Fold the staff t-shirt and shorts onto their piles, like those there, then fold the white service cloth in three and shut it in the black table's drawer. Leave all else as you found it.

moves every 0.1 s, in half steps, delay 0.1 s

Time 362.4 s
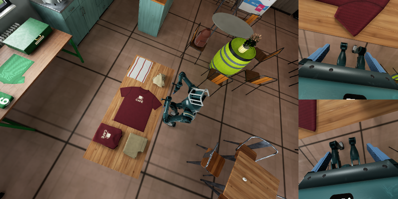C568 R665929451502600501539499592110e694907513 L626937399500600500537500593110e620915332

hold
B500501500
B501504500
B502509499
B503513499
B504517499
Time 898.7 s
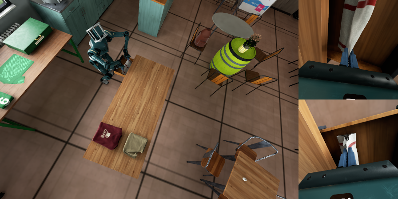C568 R457990565525596491410526535003e407896520 L479990623526596490410528533004e464917701

R475522510e500520496 L475522510
R476524508 L475526510
R476526508 L476526508
R475526510 L476526508
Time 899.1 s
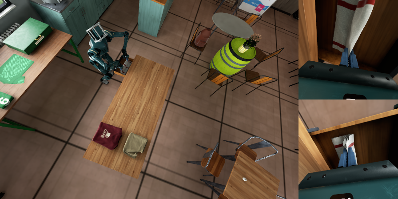C568 R451995568526596492411527536003e407901518 L473996626527596489410529533004e463920703

R477524509 L477524509502500501500
R477524509499500502500 L477524509
R475524510 L476524508
R473522509501500503500e498528496 L473522509
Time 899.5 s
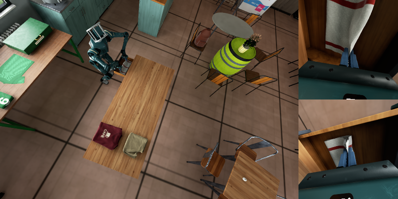C568 R446999570525596491410527536003e408905519 L467999628527596490410528533004e463923704

R473520509e493536488 L472520511501500503500
R473518509501500503500e492530490 L475516510
R477514509501500503500 L477514509502500504500
R483510508 L481510507
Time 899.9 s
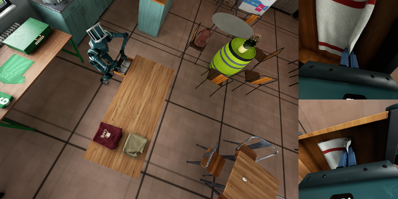C568 R440999572524597492410525536003e407911517 L462999630526596490410527534004e462927704

R491506504502500501500
hold
L500500500
hold
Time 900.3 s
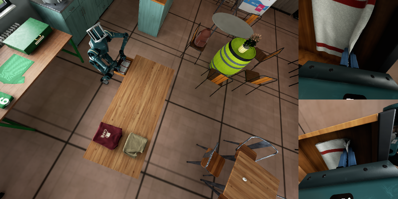C568 R438999573523597492410525536003e407913517 L459999630524597491410526534004e462927704

R500500500500500500514 L500500500500500500514
R500500500500500500505 L499500502500500500504
R500500500500498500507 L499500502500500500507
R499500502 L498500503
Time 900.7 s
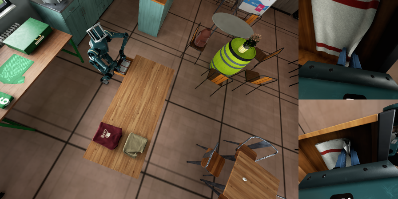C568 R438999573523597492410525536012e407913517 L459999631524597491410526534012e462927704

R499500502500500500508 L498500503500500500512
L498498503
R499498502 L496498502
R491496504499500502500 L491498504501500503500
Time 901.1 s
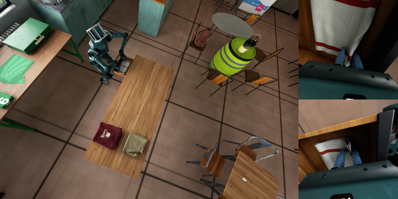C568 R437999573523597492410525535021e407913517 L459999631524597491410526534022e461927705

R481492507501500503500 L483494508
R479482508 L477482509501500503500e500488504
R477472509 L476470508
R481464507 L480464506
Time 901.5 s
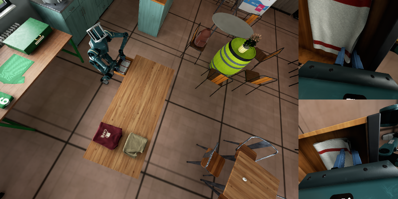C568 R434999574522597493409523535021e407912517 L455999633523597491409524534022e461926706

R485460505499500502504 L484462506500500500504
R491458504 L491458504
R494458501501500503500 L495456504502500501500
R500458500e491464492 L500456500502500504500
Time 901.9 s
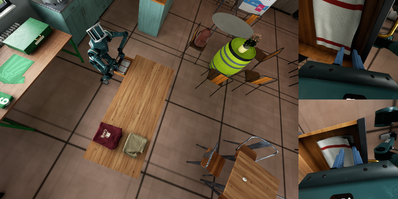C568 R431997576522597493409523535025e406907516 L452997634523597491409524534026e461923708

R504458498501500503500e492460495 L504458498
R508456498502500504500 L508458495502500504500
R508456498502500504504 L509458496502500504500
R508458498501500506500 L509456496501500506504
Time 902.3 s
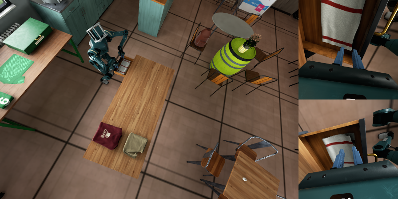C568 R432987575520598494409521535025e403900515 L453987634520598493409522534026e462917709

R508458498501500506500 L511458498501500506500
R509458496501500506500 L509458496502500504500
R510458495502500504500 L508456495502500504500e503472499
R509458496502500504500 L509458496501500506500
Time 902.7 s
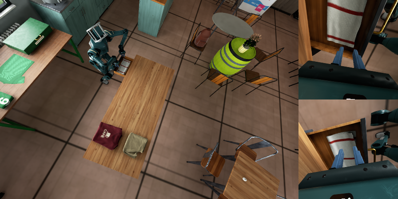C568 R433977575516599495408517536029e400894513 L455977633517598494408518535030e462913709

R509460496501500506503 L511460498501500506500
R508468498 L509468496502500504503
R507476497501500503496 L507476497
R503488499 L501488498
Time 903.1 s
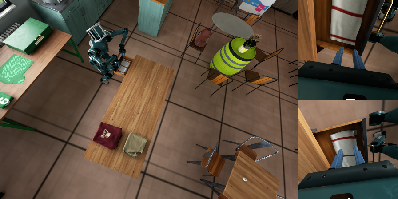C568 R435969574513599496408513536032e398890513 L457969632514599495407514535030e462908709

L501496498500500500496
R500500500
hold
hold
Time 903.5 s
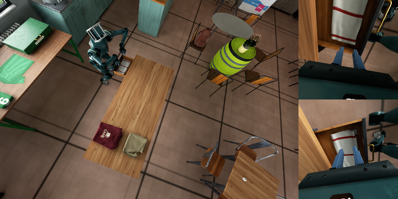C568 R436967574512599496407513536028e398889513 L457967632513599495407514535029e462907709

hold
R497496493500500500506 L485504498501500503500
R494492487500500500507 L468508491
R490488479 L450512485501500503500
R485484471500500500505 L439518480502500504500e517504459
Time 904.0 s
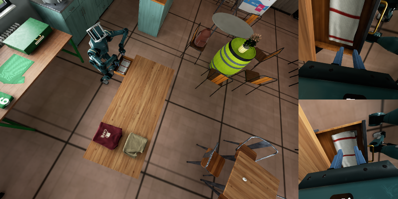C568 R435966573512599496407513536035e396889511 L454968631512599495407513535029e463907707

R484482466e458492476 L436524478501500506500
R484480466500500500504e459488479 L438528477501500506500
R485480464 L442532480501500506500
R484482462500500500513 L446536480503500507500
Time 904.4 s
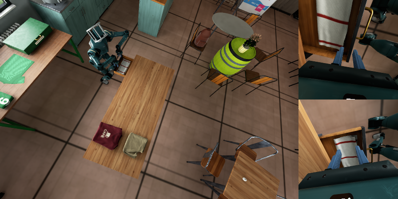C568 R431962565512599496408513536044e388887506 L439974626508600497407509535029e466910697

R482480458 L449538479
R483476456500500500518 L450544478501500503500
R483476452 L454550480502500504500
R483476449499500502520 L460556481
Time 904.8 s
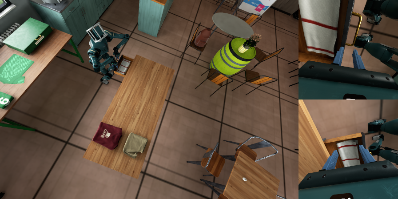C568 R428957556513599497408513536070e376888501 L428983622505600498407506535029e468916685

R482478453 L473558487501500503500
R485480460500500500522 L485562493
R486484465 L495564497499500502500
R489488472500502500515 L498564499
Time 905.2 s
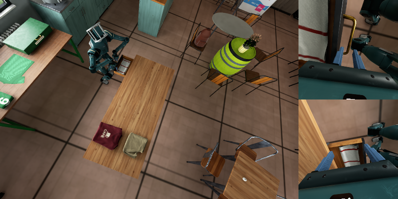C568 R424953546512599497407513536099e364890497 L422996619504600499406504535029e467926677

R492492479 L498554499
R497496486 L500540500
R497498493 L500520500
L500506500
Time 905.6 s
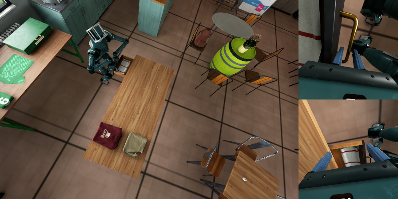C568 R423951542512599497408513536110e358892495 L422999619503600499406503535029e465933677

R500500500
hold
L500500500500500500471
hold
hold
